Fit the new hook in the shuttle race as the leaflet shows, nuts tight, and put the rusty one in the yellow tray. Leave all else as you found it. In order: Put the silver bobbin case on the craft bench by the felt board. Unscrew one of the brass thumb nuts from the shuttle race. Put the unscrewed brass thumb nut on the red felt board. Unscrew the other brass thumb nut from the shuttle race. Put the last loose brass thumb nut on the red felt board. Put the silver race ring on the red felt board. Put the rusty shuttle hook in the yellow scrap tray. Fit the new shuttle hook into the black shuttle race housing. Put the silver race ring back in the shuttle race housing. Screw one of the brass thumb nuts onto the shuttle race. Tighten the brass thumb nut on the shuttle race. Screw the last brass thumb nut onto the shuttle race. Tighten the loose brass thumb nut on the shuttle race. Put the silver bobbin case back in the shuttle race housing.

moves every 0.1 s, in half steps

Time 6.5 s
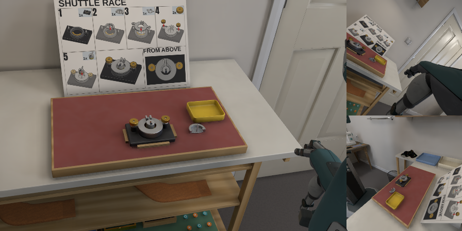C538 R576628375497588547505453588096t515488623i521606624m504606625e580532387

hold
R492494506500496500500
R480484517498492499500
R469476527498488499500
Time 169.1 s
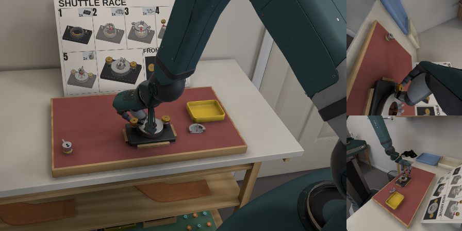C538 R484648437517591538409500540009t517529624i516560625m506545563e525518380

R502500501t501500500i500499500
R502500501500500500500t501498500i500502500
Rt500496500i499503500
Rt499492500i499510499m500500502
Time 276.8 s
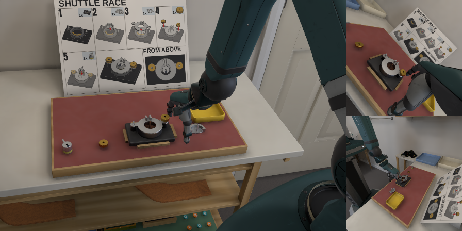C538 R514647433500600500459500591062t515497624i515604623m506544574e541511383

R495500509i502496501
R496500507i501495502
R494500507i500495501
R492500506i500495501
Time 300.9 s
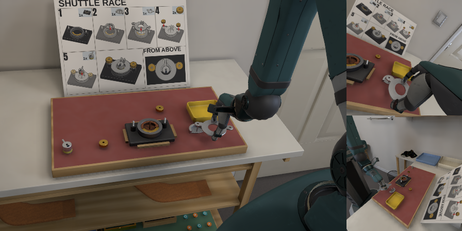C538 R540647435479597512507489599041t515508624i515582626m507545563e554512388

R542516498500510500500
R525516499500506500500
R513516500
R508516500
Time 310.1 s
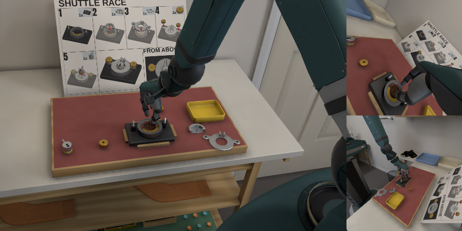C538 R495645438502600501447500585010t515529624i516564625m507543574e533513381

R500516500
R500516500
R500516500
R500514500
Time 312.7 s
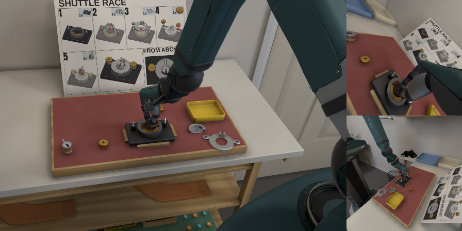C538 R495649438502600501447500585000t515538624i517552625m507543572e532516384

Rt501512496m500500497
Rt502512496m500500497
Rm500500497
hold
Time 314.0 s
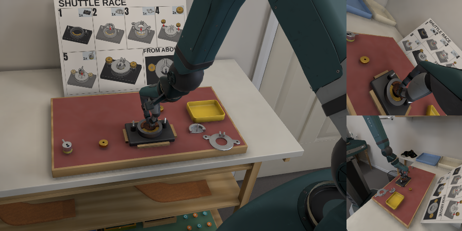C538 R495648438502600501447500585000t515538624i517552625m507545563e532516383

R498488499500500500500
R498488499t503510497i502490497
R500488500t502506498i501494498
R500486500t502504499i501495499
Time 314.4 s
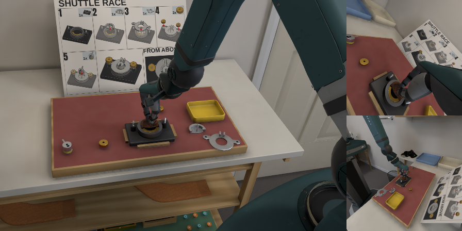C538 R495646438502600501447500585000t516538624i517553626m507545563e533514382

R500486500t501504499m500500501
R500486500
R502488501i501494498m500500502
R502486501
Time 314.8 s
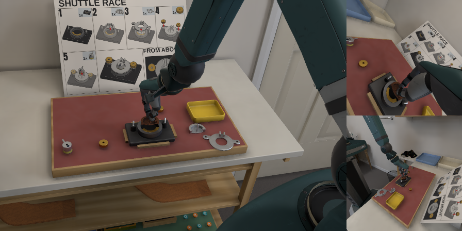C538 R495643438502600501447500585000t516537624i517552626m507545564e534512381

R500486500
R500488500
R500490500
R500490500
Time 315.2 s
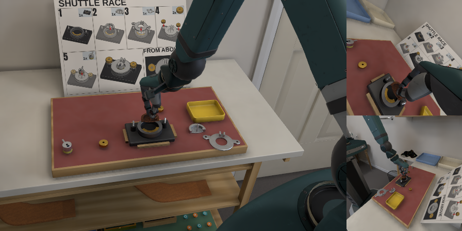C538 R495641438502600501447500585000t516537624i517552626m507545565e534511379

R500492500
hold
R500498500
hold
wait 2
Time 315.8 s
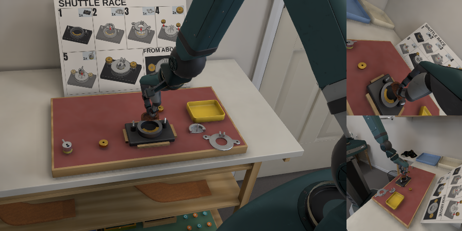C538 R495640438502600501447500585000t516537624i517552626m507545565e535510379

hold
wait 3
R535500523500508500500t500507498i501493498
R568500545500516500500t501513496i502488495
R584500556500520500500t502517494i503483493m500500499
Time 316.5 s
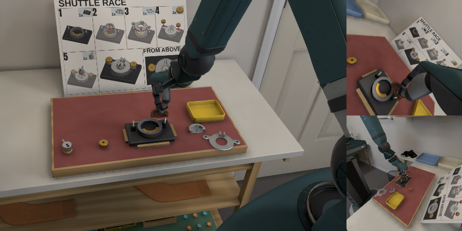C538 R504640443502600501453500588000t516538624i517552626m507545565e538510381

R582500553500520500500t502516494i503483492
R577500549500520500500t502520492i504481491m500500498
R574500546500518500500t502521491i504479489
R571500543502516501500t503524488i505476486
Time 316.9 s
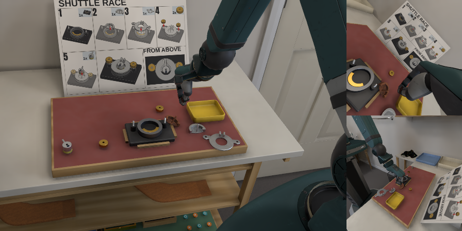C538 R518640453501600500465500594000t515542623i517548624m507545563e545511385

R564500539502514501500t504527486i506473484
R555502533500512500500t505530484i506470481
R548502528500510500500t507530483i507468479
R541502524500508500500t508529484
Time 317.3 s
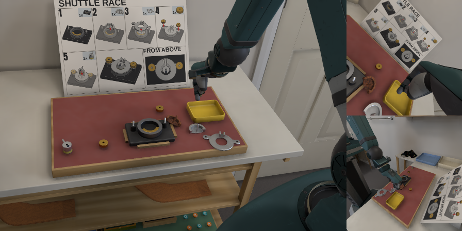C538 R529640460501600501473500596000t510554617i520532616m507545563e550512388

R532500520500506500500t509520489i503484489
R523502513500504500500t509517491i503487491
R518506509
R514510508500502500500i503486489
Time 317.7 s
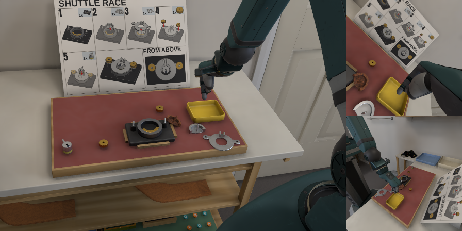C538 R533641462502600500476500597000t510555617i520533617m507545563e553513389

R512512508500502500500
R511516505500502500500
R511518505500502500500i503487490
R509522505
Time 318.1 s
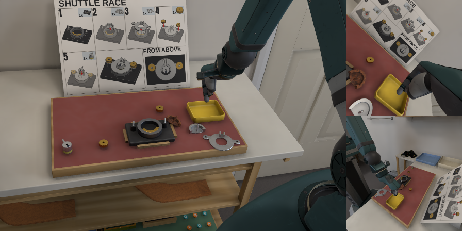C538 R535644464502600500478500597000t510555617i520532616m507545563e553516391

R507524504500502500500
R505524504
R506524502
R504516501
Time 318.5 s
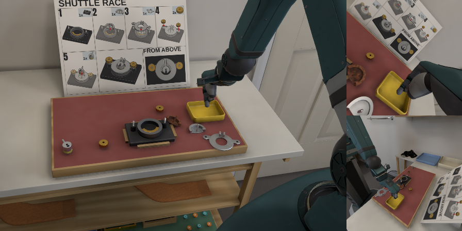C538 R536649464502600500478500598000t510556617i520532616m507545563e553519394

hold
hold
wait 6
R486494492500498500500t508513493i502490493
R473488484500494500500t506499501i499505502m500498503
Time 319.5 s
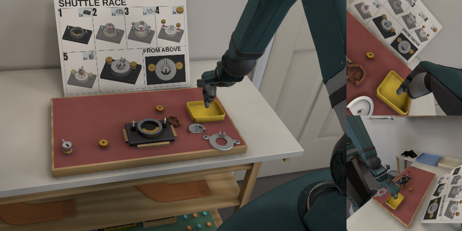C538 R536650464502600500478500598000t510556616i520532616m507545563e553520394

R463484477500492500500t504480507i496525508m500497506
R458482473500490500500t503473508i495530508m499499510
R459484476500490500500i495530507
R462488479500492500500t505480505m500501506
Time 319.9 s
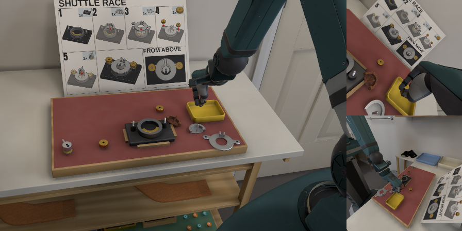C538 R528646459502600501472500596000t510537623i516555624m506543572e549516391

R464494479500492500500t505491502i499510502m500500502
R465498477500492500500
R460502474500490500500
R454502472500490500500
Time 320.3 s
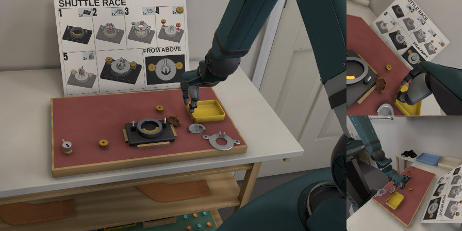C538 R521645454502600501466500594012t515528625i515565626m506544574e546515389

R455502475500490500500
R462500479500492500500
R477504485
R490506493
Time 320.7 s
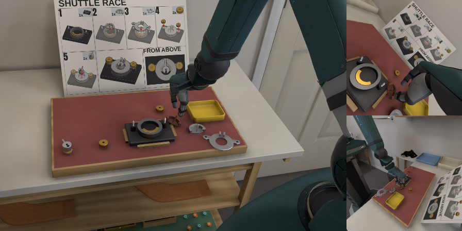C538 R514646450502600501461500592012t515528625i516565626m506544574e542515387

R496508499
R498508499500500500500
hold
hold
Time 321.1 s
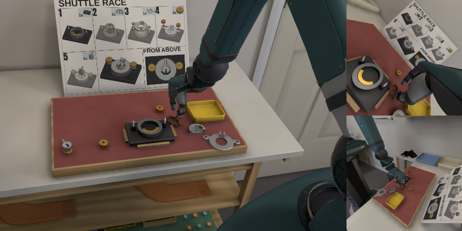C538 R513647450502600501460500592012t515528625i516565626m506544574e542516388

hold
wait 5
R500506500
R500512500
R502516501
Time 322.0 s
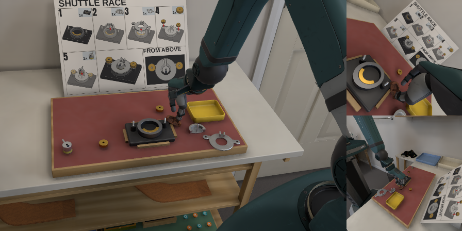C538 R513649450502600501460500592012t515528625i516565626m506544574e541517388

R501516502
R499516502
R500514500
R500508500
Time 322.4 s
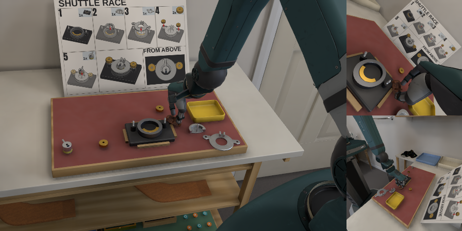C538 R513652450502600501460500592012t515528625i516565626m506544574e541519390

hold
hold
hold
hold
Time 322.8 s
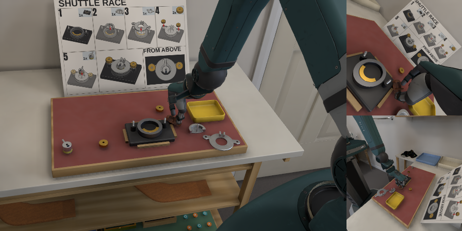C538 R513652450502600501461500592012t515528625i516565626m506544574e541519390

Rt500507500i500495500
hold
Rt500507500i500494500
Rt500506500i500494500
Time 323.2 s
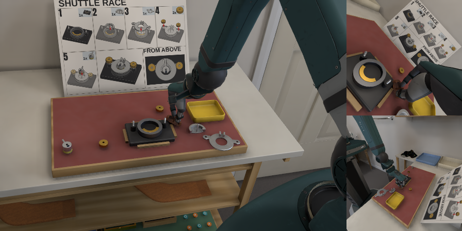C538 R513652450502600501461500592002t515535625i516560626m506543574e541519390

Rt500506500i501494500
Rt500506500i501494500
Rt500506499i501494499
Rt500505498
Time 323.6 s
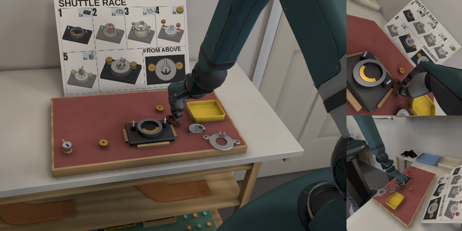C538 R513652450502600501461500592000t515539625i516555626m506543574e541519390

Rt501508497i501492497m500500497
Rt501509497i501491497
Rt501509497i502490497m500500497
Rm500500497
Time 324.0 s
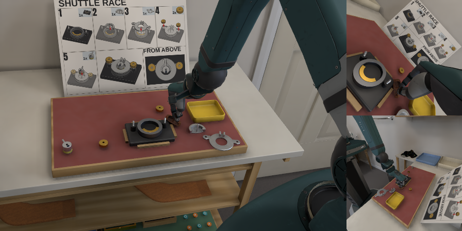C538 R513652450502600501461500592000t515540625i516554626m506543571e541519390

Rm500500497
hold
Rm500500497
R500498500
R500494500m500500497
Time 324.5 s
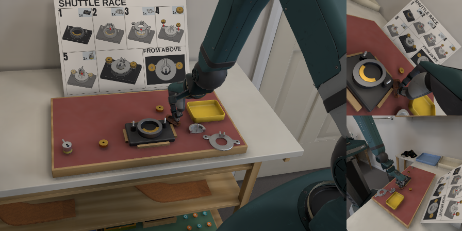C538 R513652450502600501461500592000t515540624i517554626m506544567e541519390

R502492501
R502490501m500500497
R502488501
R502486501
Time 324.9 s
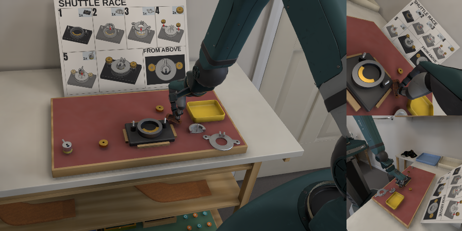C538 R514650450502600501461500592000t515540624i517554626m506544564e541518389

R503482503500502500500m500501499
R503480503
R503478503
R504482501
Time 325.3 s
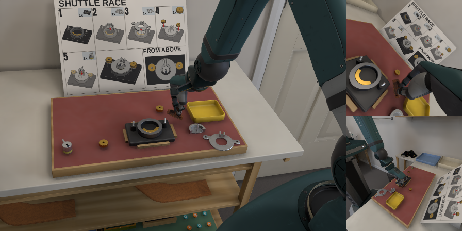C538 R514647451502600501461500592000t515540624i517554626m506544563e543515388

R504486501
hold
R500498500
hold
hold
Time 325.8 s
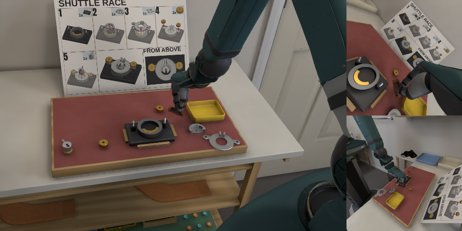C538 R515644451502600501461500592000t515540624i517554626m506545563e543514387

hold
hold
Rt502509497
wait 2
R516498509500504500500t502507498i501492497
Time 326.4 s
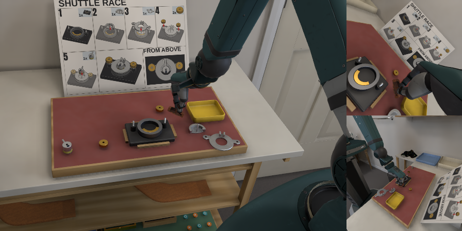C538 R515644451502600501461500592000t516540624i517554626m506545563e543514387

R534498518500508500500t501505499i500494498m500500501
R546498528500512500500t501504499i500495498m500500503
R551498532500512500500
R550498529500512500500m500499503
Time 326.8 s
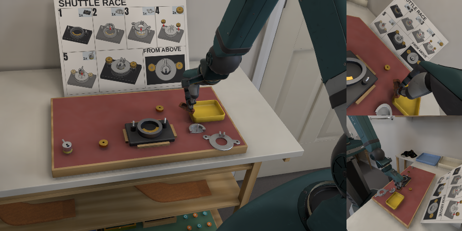C538 R524644456502600501469500595000t516539625i516554626m506544566e547514389

R547498526500510500500
R539500522500508500500
R534502520500508500500
R536504521500508500500
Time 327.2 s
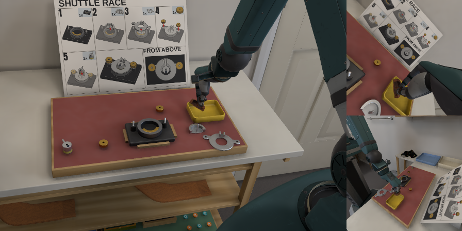C538 R531644461502600500475500597000t516539625i516554626m506544567e551515390

R538504521500508500500
R536504519500508500500
R531504515500506500500
R520506510
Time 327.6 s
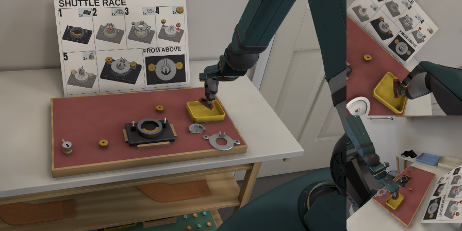C538 R538645464502600500480500598000t516539625i516554626m506544567e554517392

R509510505
R502514501
R500516500
R500516500
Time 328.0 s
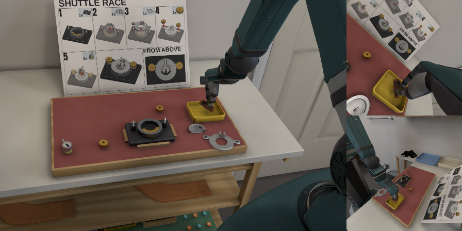C538 R538648465502600500480500598000t516539625i516554626m506544567e555519394

R500516500
R500514500
R500512500
R498508499t500505498m500500501
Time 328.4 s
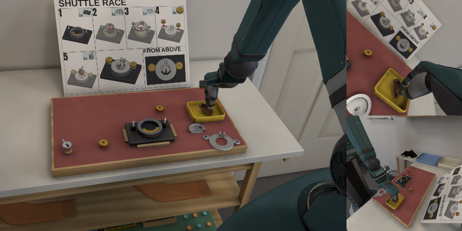C538 R538651465502600500480500598000t516539625i516554626m506544567e554521395

R494504498
R492504498
R492504498500498500500
R494504498
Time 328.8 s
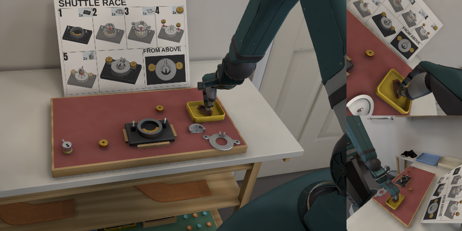C538 R537652464502600500479500598000t516539624i516554626m506544568e554521396

R494504498
hold
hold
hold
R500500500
